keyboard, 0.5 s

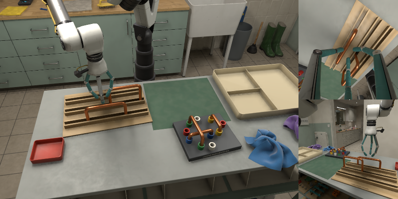R -198 673 721, 0 100 0, -23 0 97, 36, tips 0 -24 199, 21 12 199, -21 12 199. Base. Camera 814, 1 69 73, 100 -1 0

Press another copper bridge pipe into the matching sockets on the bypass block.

> d5 f13 s1
